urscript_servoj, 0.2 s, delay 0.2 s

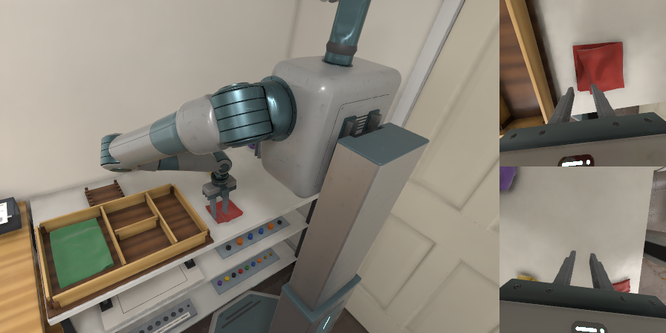R joints 57 43 -78 82 82 -81 -34, 571 -300 108, -22 13 -97, -91 33 25, 34. L joints 57 26 -110 115 46 -72 -79, 367 64 39, 0 -5 -100, -1 -100 5, 42. Torso joints 928. Base. Camera -319 550 855, 62 -56 -56, -60 -79 12
servoj([0.9873, 0.7567, -1.3553, 1.4249, 1.4226, -1.4203, -0.5980]) # right
rq_move(188) # right
servoj([0.9959, 0.4460, -1.9229, 2.0046, 0.8081, -1.2600, -1.3857]) # left
rq_move(171) # left
set_torso([0.928])
set_base([0.000, 0.000, 0.0000])

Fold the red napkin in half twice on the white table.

servoj([0.9885, 0.4466, -1.9237, 1.9916, 0.8033, -1.2430, -1.3931]) # left
rq_move(165) # left
set_base([0.000, 0.000, 0.0003])
